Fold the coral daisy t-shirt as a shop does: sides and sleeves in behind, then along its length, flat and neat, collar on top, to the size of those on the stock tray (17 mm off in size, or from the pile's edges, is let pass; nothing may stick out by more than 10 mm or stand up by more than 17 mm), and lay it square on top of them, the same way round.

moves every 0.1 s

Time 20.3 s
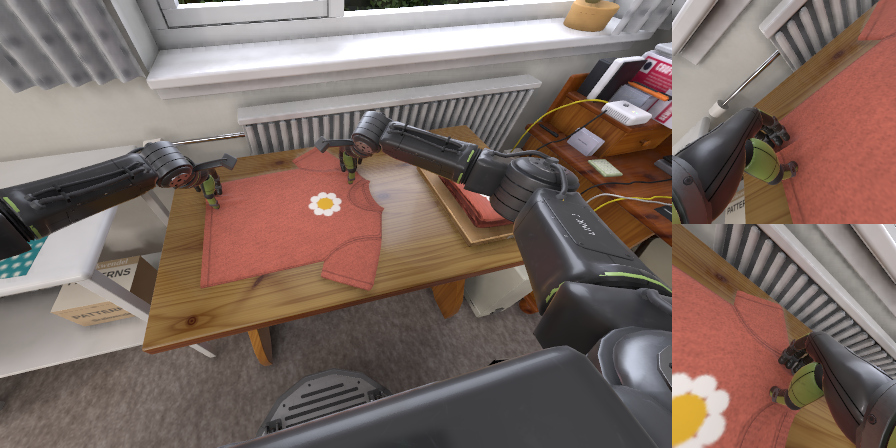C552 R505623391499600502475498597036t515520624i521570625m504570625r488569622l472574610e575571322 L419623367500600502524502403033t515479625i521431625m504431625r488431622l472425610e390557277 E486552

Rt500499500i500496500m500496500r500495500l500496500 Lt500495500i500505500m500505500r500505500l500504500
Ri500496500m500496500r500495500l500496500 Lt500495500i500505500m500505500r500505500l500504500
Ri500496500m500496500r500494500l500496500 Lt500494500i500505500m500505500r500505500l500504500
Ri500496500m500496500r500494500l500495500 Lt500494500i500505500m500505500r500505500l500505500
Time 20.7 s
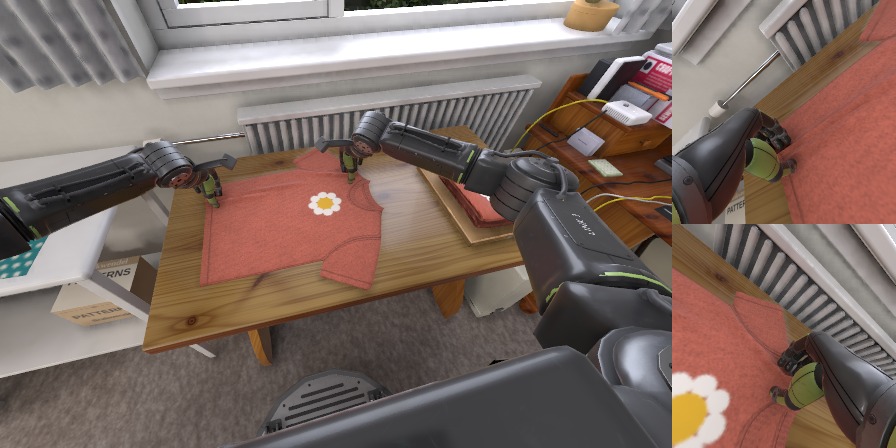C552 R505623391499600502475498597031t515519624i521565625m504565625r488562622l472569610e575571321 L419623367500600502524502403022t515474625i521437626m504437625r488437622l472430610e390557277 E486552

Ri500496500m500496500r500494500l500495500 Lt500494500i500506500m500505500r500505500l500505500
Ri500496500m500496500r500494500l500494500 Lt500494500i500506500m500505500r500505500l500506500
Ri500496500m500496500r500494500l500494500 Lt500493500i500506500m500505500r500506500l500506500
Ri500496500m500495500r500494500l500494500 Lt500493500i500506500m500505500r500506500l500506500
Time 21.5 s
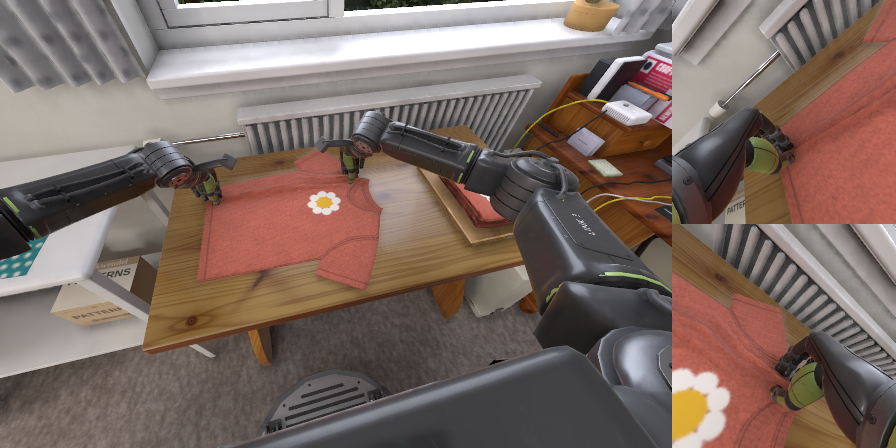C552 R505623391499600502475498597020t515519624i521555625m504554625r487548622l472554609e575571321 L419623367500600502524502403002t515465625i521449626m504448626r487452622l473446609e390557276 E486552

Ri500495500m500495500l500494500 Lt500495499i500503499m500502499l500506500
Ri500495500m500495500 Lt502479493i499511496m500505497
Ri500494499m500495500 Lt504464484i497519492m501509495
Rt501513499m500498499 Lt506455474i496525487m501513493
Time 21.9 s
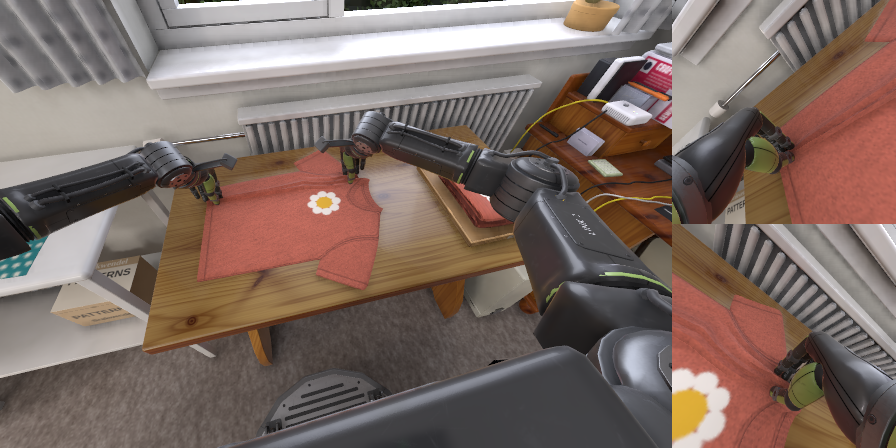C552 R505623391499600502475498597014t515520624i521548625m504548625r488547622l472549609e575571321 L419623367500600502525502403000t515464625i523450626m504449626r488453622l472451609e390557276 E486552

Rt503530493i499488495m500494497 Lt506455474
Rt505544483i498481490m501490494 Li496525487
Rt505541480i497479488m501488494
Rt505540480
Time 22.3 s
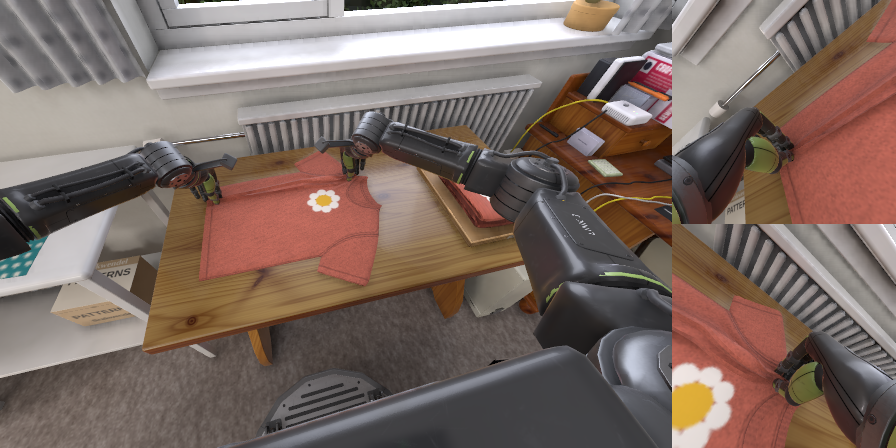C552 R505623391499600502475498597000t515531623i521547624m504547625r488548622l472549609e575571321 L419623367500600502524502403000t515463625i521449626m505448626r488453622l472451609e390557276 E486552

Ri497478488 Lm500514493
Rt505540480
Lt507455474i497527486
Rt505541479 Lt507455474
hold
Lm503511494
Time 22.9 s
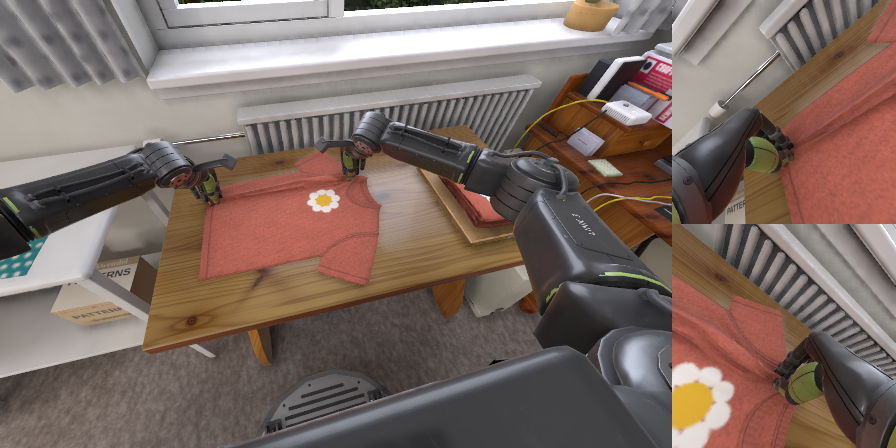C552 R505623391499600502475498597000t515532623i521547624m505547625r488547622l472549609e575571321 L419623367500600502524502403000t515462625i521448626m502452625r488453622l472451609e390557277 E486552

R500500499 L499500499
R500498499 L499499499
Rt505541479 L499498499t506455474m501513493
R501497499 L500497499
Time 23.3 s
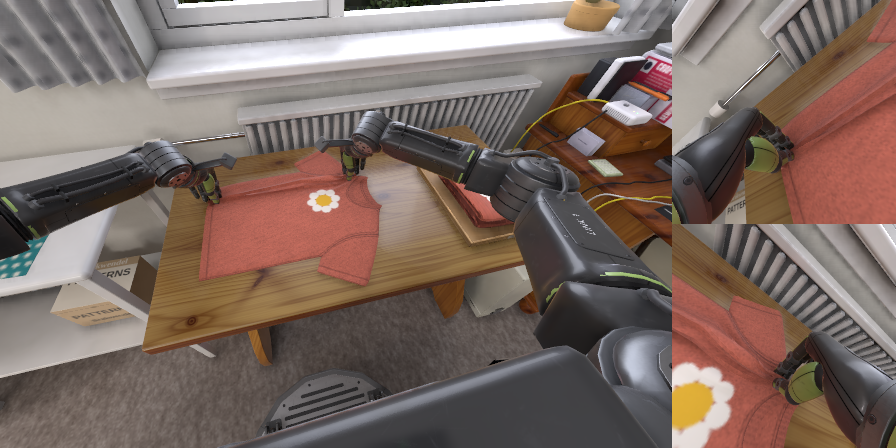C552 R505623390499600502475498597000t515532624i521547624m505547626r488547622l472549609e575571321 L419622367500600502525502403000t515462625i522448626m504451626r488453622l472451609e390556276 E486552

R501496499 L500497499
R500496499 L500497499
R500496499 L500496499
R500496499 L500496499
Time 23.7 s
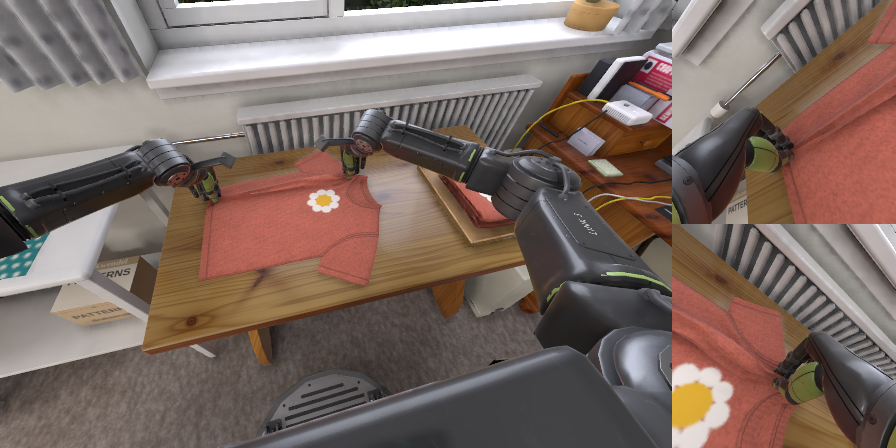C552 R505622390499600502475498597000t515532624i521547624m505548626r488547622l472549609e576570321 L419621367500600502525502403000t515461625i522448626m503452625r488453622l472451609e390556276 E486552

R501495499 L501495498
R501494498 L501494497
R501492496 L501492496
R501490495 L501491495
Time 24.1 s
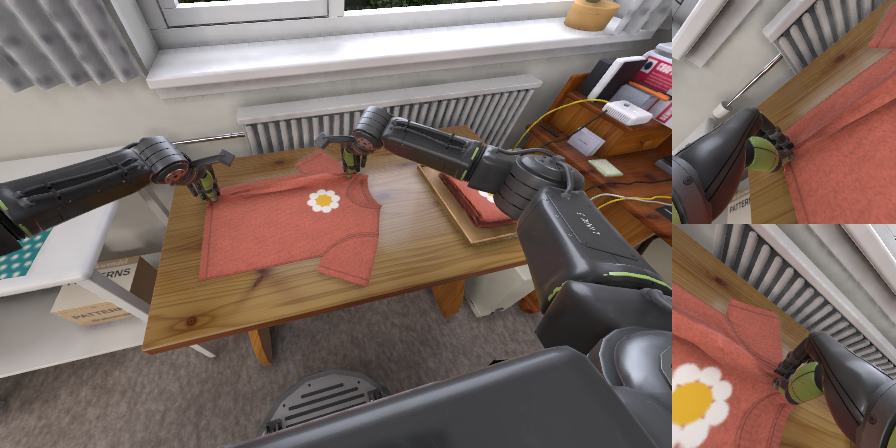C552 R505620390499600502475498597000t515532624i521547624m505548626r488547622l472549609e576570321 L419619366500600502525502403000t515461625i522448626m503452625r488453622l472451609e389555275 E486552

R501488494 L501488493
R501487492 L501486492
R502485490 L502486491
R503485490 L503486490
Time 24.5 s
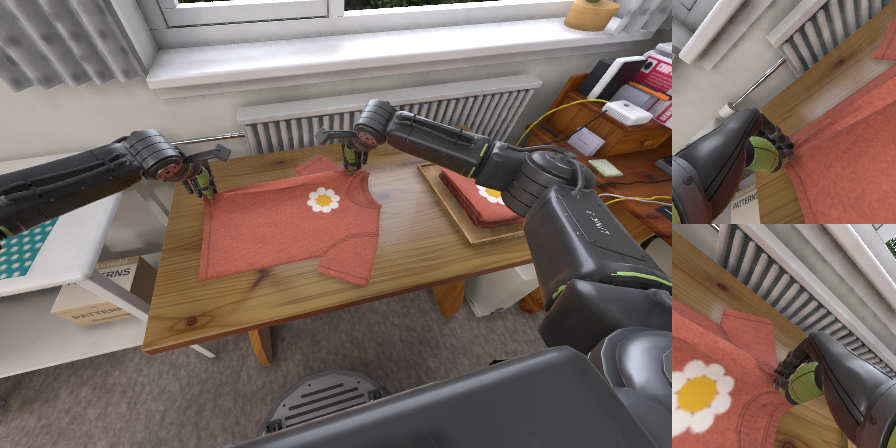C552 R506614387499600502475498597000t515532624i521547624m505548626r488547622l472549609e579568321 L420614363500600502525502403000t515461625i522448626m503452625r488453622l472451609e387553273 E486552

R502486490 L503486490e496491496
R502488490e502496500 L502487490e496490496
R502489492e505495499 L502490491
R502492493e504494500 L501492493
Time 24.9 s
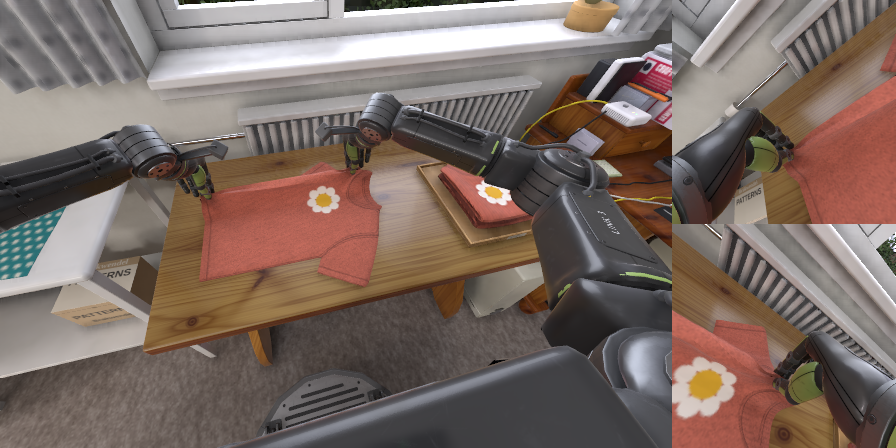C552 R507610383500600502475498597000t515532624i521547624m505548626r488547622l472549609e582566320 L421610359500600502525502403000t515461625i522448626m503452625r488453622l472451609e385550271 E486552

R501494495e502497500 L501493496
R500498497
L500499499
hold
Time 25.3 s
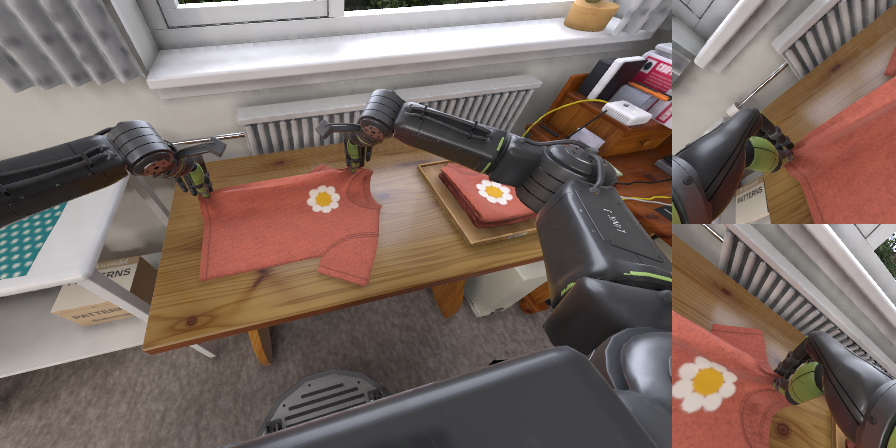C552 R507608382499600502475498597000t515532624i521547624m505548626r488547622l472549609e582565320 L421608358500600502525502403000t515461625i522448626m503452625r488453622l472451609e384549270 E486552

hold
hold
Rt505541479
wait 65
R501496497 L501496497
R502493495 L501494494
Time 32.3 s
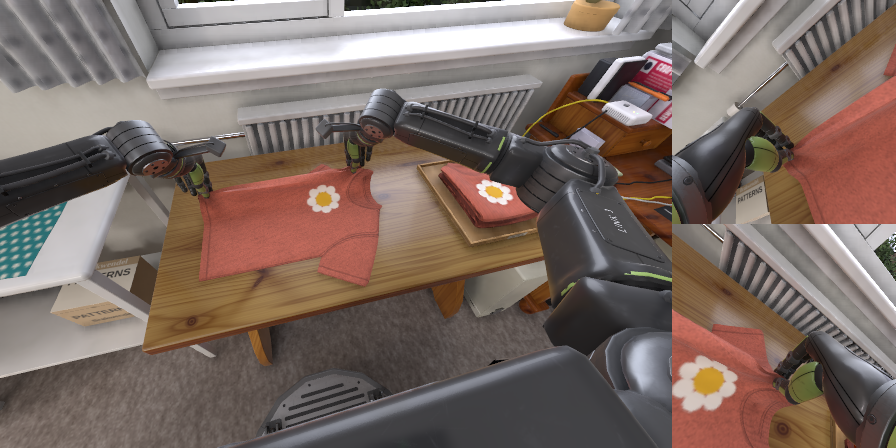C552 R507608381499600502475498597000t515532624i521547625m505548626r488547622l472549609e583565320 L421608358500600502525502403000t515461625i522448626m503452625r488453622l472451609e384549270 E486552

R502491493 L501491493
R502490492 L501490492
R502489491 L502489491
R502489490 L502489490
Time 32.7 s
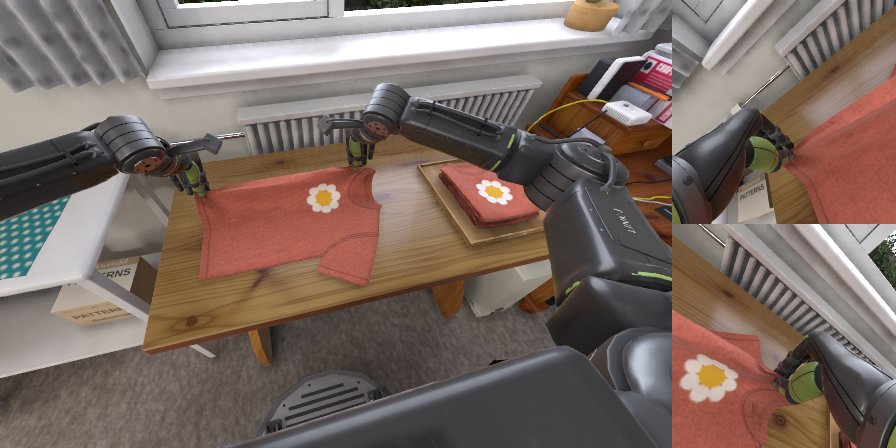C552 R508604378500600502475498597000t515532624i521547625m505548626r488547622l472549609e584563319 L422604354500600502525502403000t515461625i522448626m503452625r488453622l472451609e383547268 E486552

R503488490 L502488489
R503487489 L502487489
R503487488 L502486488
R503486487 L502487487
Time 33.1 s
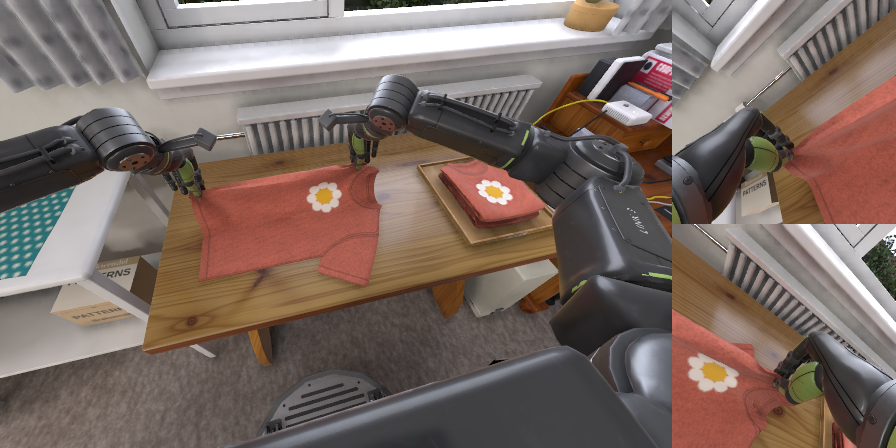C552 R510599374500600502475498597000t515532624i521547625m505548626r488547622l472549609e587562318 L423598350500600502525502403000t515461625i522448626m503452625r488453622l472451609e381545265 E486552

R503485487 L503487487
R503485486 L503486486
R503486486 L503485486e497491494
R504486486 L503486485500500501500e497489493
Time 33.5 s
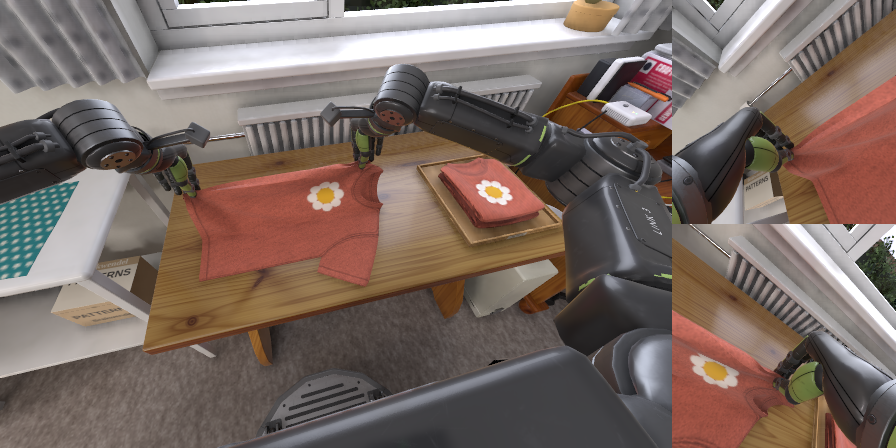C552 R511593368500600502475498597000t515532624i521547625m505548626r488547622l472549609e590560317 L424593344500600502525502403000t515461625i522448626m503452625r488453622l472451609e379542262 E486552

R504486485 L503486485e497491493
R503487485 L503487485e497496494
R503486486 L503486486e497495494
R504487485 L503487485
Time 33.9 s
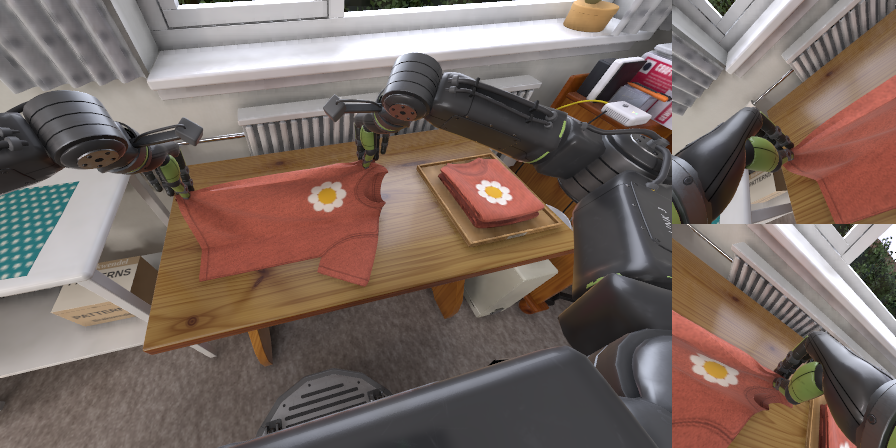C552 R513588362500600502475498597000t515532624i521547625m505548626r488547622l472549609e592557316 L426588338499600502525503403000t515461625i522448626m503452625r488453622l472451609e378539259 E486552

R503487485 L504487485
R503487486 L503488485
R503488486 L503488487
R503489487 L503489487
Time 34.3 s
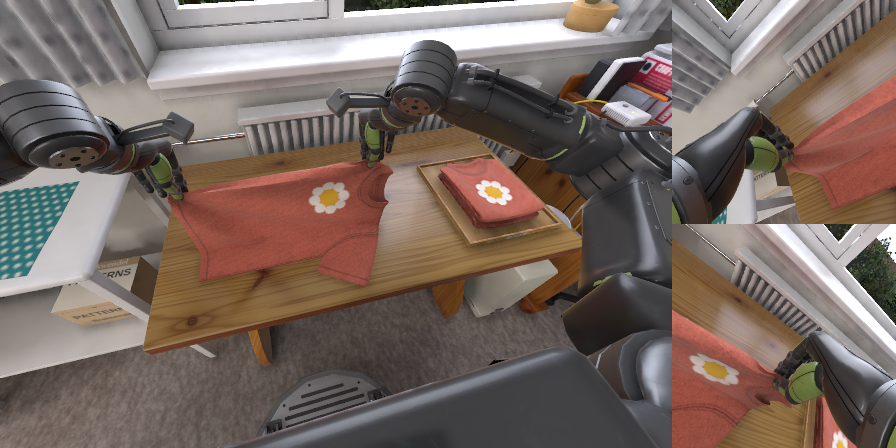C552 R514583356500600502475498597000t515532624i521547625m505548626r488547622l472549609e594555315 L427583332499600502525502403000t515461625i522448626m503452625r488453622l472451609e376537256 E486552

R503490488 L503490487
R503491488 L502490488
R503491489 L502491489
R503492490 L502493490
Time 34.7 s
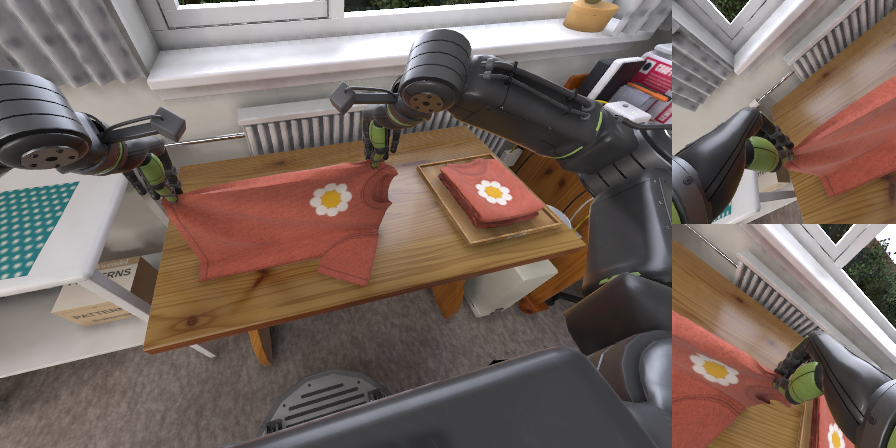C552 R515579351500600502475498597000t515532624i521547625m505548626r488547622l472549609e595554315 L428579327499600502525502403000t515461625i522448626m503452625r488453622l472451609e375536254 E486552

R502493491 L502494492
R501495493 L502494493
R501496496
hold
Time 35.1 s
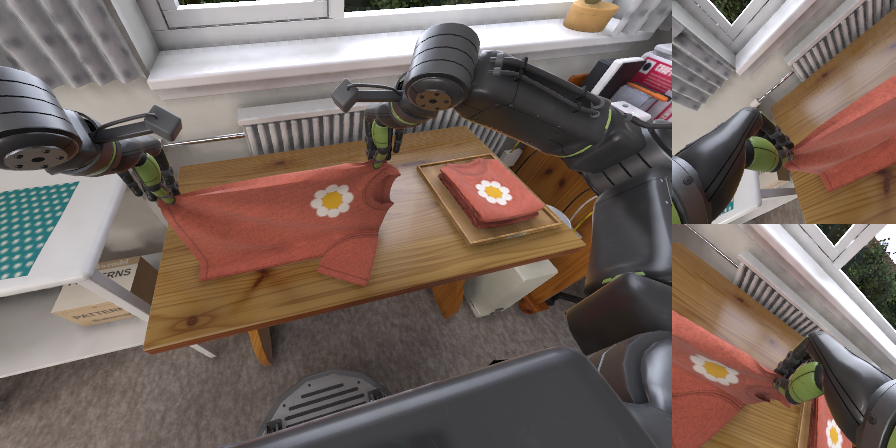C552 R516577349500600502475498597000t515532624i521547625m505548626r488547622l472549609e596553314 L429577325500600502525502403000t515461625i522448626m503452625r488453622l472451609e375535253 E486552

R500499499
hold
hold
hold
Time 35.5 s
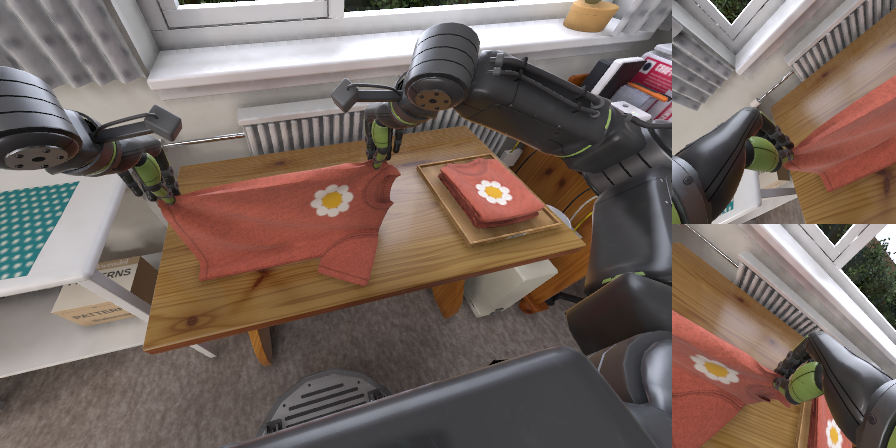C552 R516577349500600502475498597000t515532624i521547625m505548626r488547622l472549609e596553314 L429577325500600502525502403000t515461625i522448626m503452625r488453622l472451609e375535253 E486552

hold
hold
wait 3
R500501501 L499501501
R500504504e500499500 L498503504
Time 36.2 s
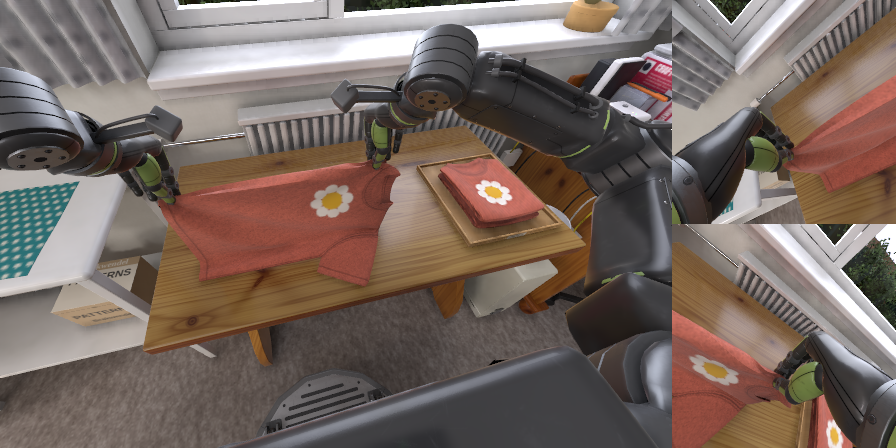C552 R516578350500600502475498597000t515532624i521547625m505548626r488547622l472549609e596553314 L429578326499600502525502403000t515461625i522448626m503452625r488453622l472451609e375535253 E486552

R500506506 L498505506e501501502
R500506507 L498506506
R499506507 L498505508
R499507508 L497507509
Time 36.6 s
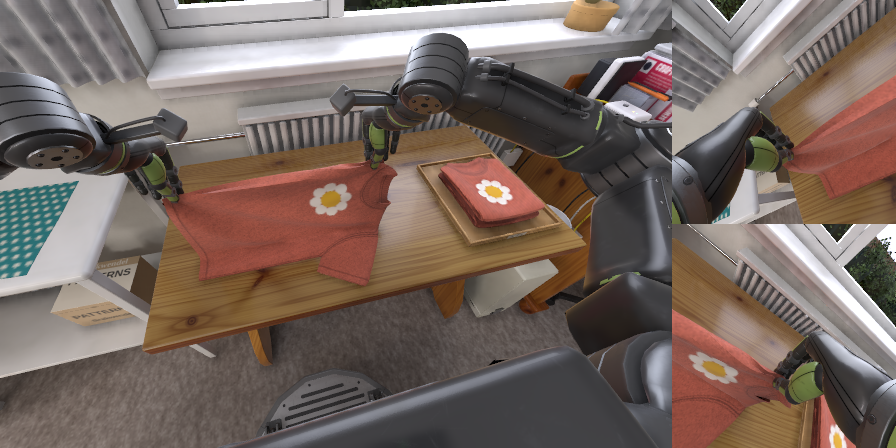C552 R515581353500600502475498597000t515532624i521547625m505548626r488547622l472549609e596553314 L428581330499600502525502403000t515461625i522448626m503452625r488453622l472451609e376536254 E486552

R498507510 L497507510
R498506512 L497507511
R498506513 L496506513
R497505514 L496505514
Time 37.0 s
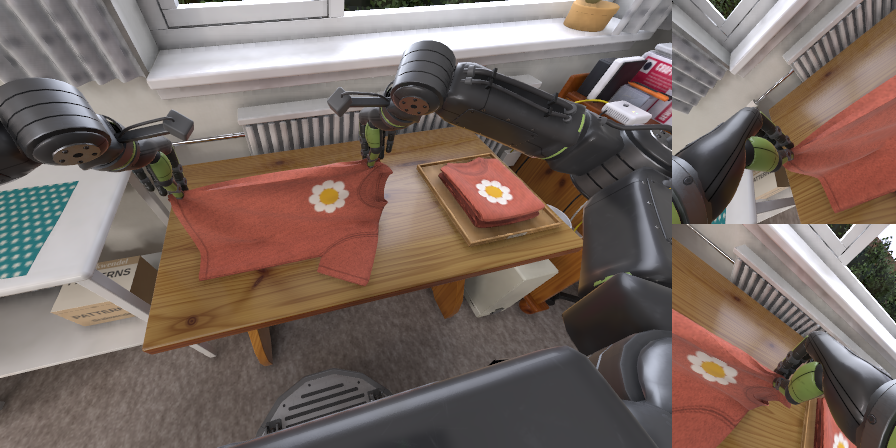C552 R514584359500600502475498597000t515532624i521547625m505548626r488547622l472549609e594555315 L426584335499600502525502403000t515461625i522448626m503452625r488453622l472451609e376538257 E486552

R496505515 L496505515
R496505516 L496505516
R497505516 L496505516
R497506515 L496506515
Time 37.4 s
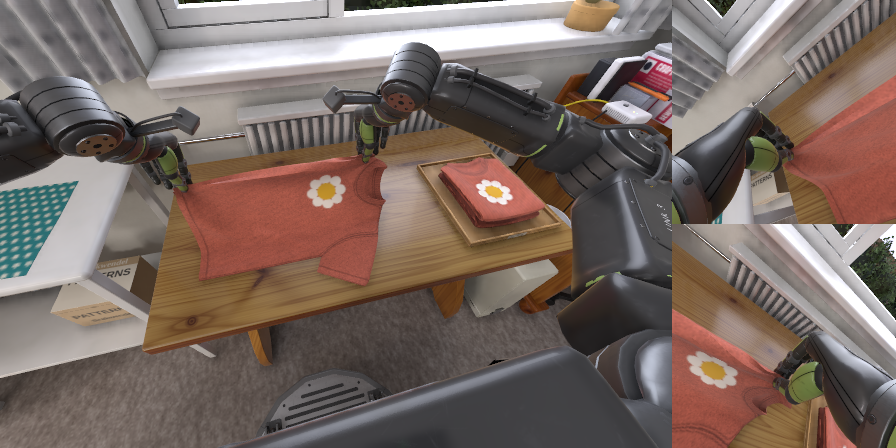C552 R512587366500600502475498597000t515532624i521547625m505548626r488547622l472549609e591556317 L424587343499600502525502403000t515461625i522448626m503452625r488453622l472451609e378539260 E486552

R497508514 L497508514e504501507
R498510513 L497510513
R498511512 L497511512
R498513511 L497513511
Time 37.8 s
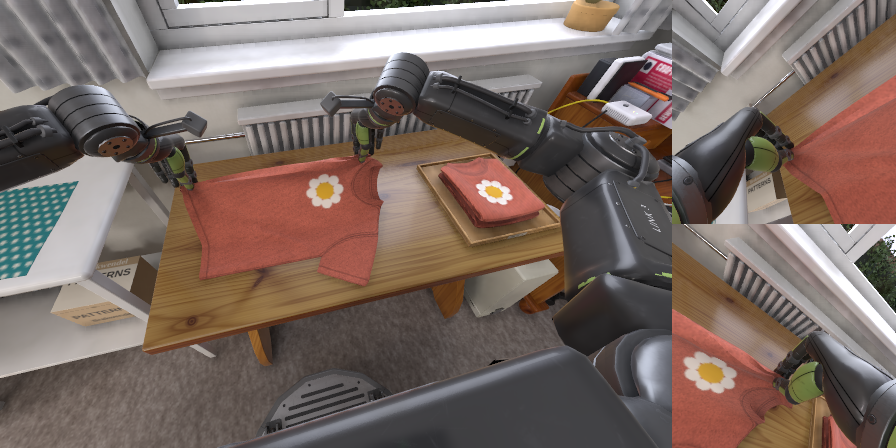C552 R511592372500600502475498597000t515532624i521547625m505548626r488547622l472549609e588558318 L423592349499600502525502403000t515461625i522448626m503452625r488453622l472451609e380541264 E486552

R497514510 L497514511
R498515510 L497515511
R498514510 L498515510
R498514510 L498514509
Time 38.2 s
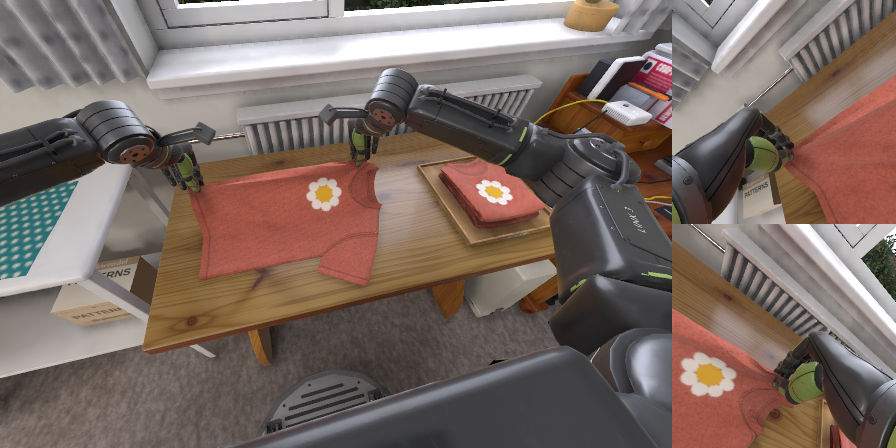C552 R510598376500600502475498597000t515532624i521547625m505548626r488547622l472549609e586561319 L422598353499600502525502403000t515461625i522448626m503452625r488453622l472451609e382544267 E486552

R498513509 L498513509
R498512509 L498512509
R498511509e495502502 L498511509
R498510508 L497511509
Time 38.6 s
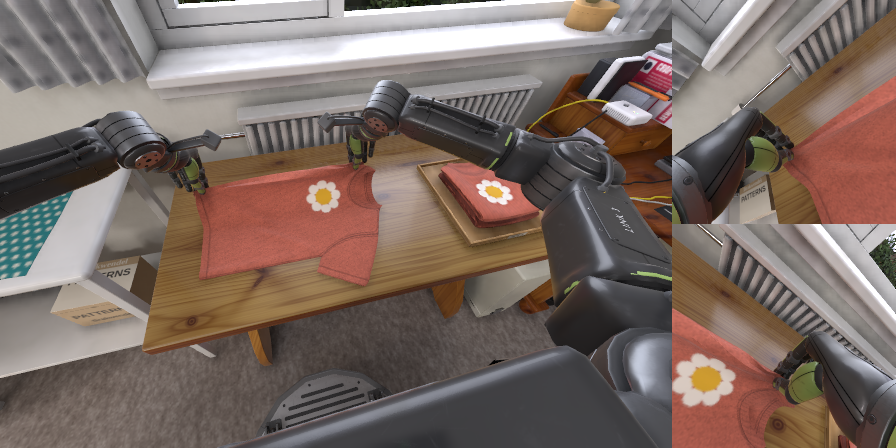C552 R508605381500600502475498597000t515532624i521547625m505548626r488547622l472549609e584563320 L420605358499600502525502403000t515461625i522448626m503452625r488453622l472451609e384547269 E486552

R499509508 L498510508
R499510507 L498509507
R499508506 L498508506
R499507505 L498507505500500499500
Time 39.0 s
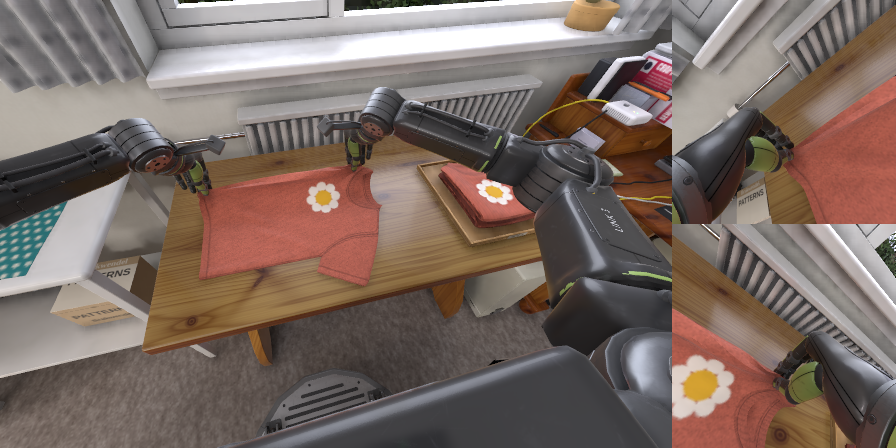C552 R507609385499600502475498597000t515532624i521547625m505548626r488547622l472549609e581565320 L419609361499600502525502403000t515461625i522448626m503452625r488453622l472451609e385550271 E486552

R499506505 L499506505e504500504
R499505504 L500505504
hold
hold
